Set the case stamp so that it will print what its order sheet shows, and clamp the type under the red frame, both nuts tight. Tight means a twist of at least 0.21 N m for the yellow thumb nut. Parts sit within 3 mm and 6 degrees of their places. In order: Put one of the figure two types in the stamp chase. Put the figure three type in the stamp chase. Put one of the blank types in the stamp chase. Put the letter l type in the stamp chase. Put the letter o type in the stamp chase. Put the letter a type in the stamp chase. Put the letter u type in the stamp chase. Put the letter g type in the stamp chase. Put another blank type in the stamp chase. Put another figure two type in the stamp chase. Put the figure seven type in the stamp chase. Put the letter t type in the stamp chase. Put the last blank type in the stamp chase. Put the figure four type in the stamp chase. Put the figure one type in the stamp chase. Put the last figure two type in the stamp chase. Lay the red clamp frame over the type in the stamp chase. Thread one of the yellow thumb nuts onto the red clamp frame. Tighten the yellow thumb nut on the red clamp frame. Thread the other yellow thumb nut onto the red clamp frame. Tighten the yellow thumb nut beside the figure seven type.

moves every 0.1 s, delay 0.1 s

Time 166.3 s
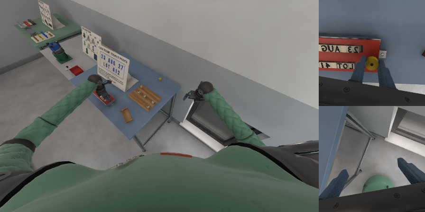C559 R562678369489596527599513493110e641658255 L389690379500600500563500423026e337631264

L501504499500503500500
L501502499500524500500e497492508
L501500499500546500500
L501499499500559500500
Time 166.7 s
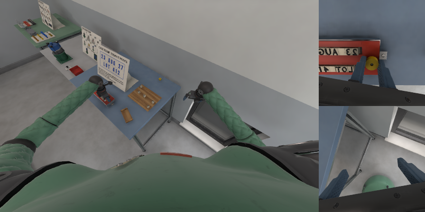C559 R562678369489596527599513493110e641658255 L389692379500600500554500416026e336631264

L500499499500560500500
L500499499500561500500e491481512
L500499499500562500500
L500499500500561500500
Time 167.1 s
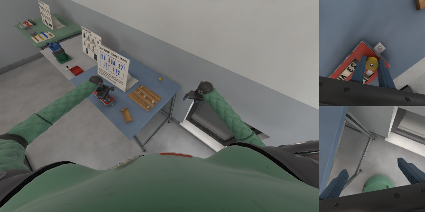C559 R562678369489596527599513493110e640658256 L389693379500600500472500404025e331623268

L500499500500560500500
L500499500500560500500
L500499500500560500500
L501498500501559500500e497486511
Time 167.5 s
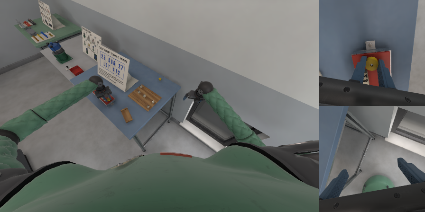C559 R562678369489596527599513493110e641658256 L389693379500600500409500460025e328616270

L501498501501558500500
L501498501500557500500
L502498501501557500500
L502498501501559500500
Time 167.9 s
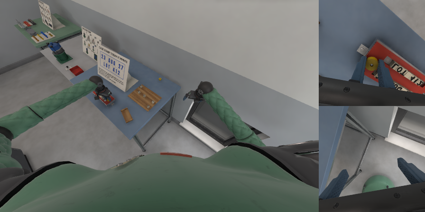C559 R562678369489596527599513493110e641658256 L389693379500600500408500540025e326610273

L502498500501558500500e499490510
L502498500501558500500
L503498500501558500500
L503498500501558500500
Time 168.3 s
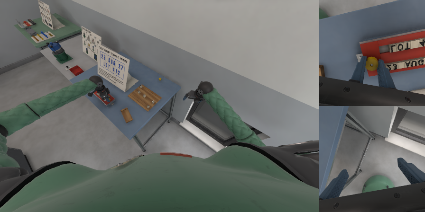C559 R562678369489596527599513493110e641658256 L389693379500600500467500595025e325605275

L503498499500559500500
L503498499500558500500e500491510
L503498499500558500500
L503498499500558500500
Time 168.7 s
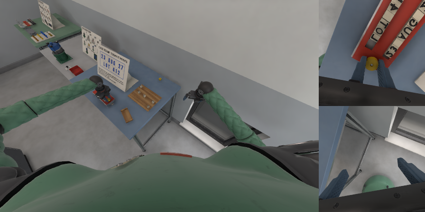C559 R562678369489596527599513493110e641658255 L389693379500600500548500588025e324601277

L503498498500558500500
L502498498500559500500
L502498498500558500500e501492509
L502498498500552500500
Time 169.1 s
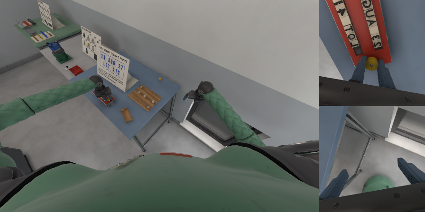C559 R562678368489596527599513493110e641658255 L389692379500600500597500525025e323597278

L502498498500530500500
hold
hold
L501498498500500500515
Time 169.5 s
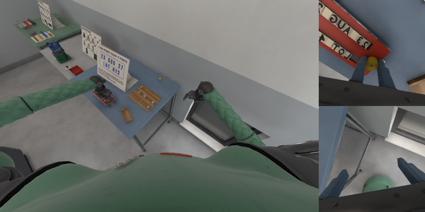C559 R562678368489596527599513493110e641658255 L389692379500600501597501477025e323595279

L501498498500500500509
hold
hold
L501498499500499500500
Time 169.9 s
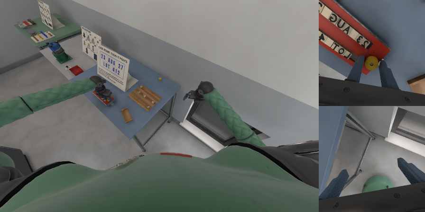C559 R562678368489596527599513493110e641658255 L389692379500600501597501477034e322595279

L501498500500483500500
L501498500500460499500
L501499499500446499500
L501499498500442500500e505510501
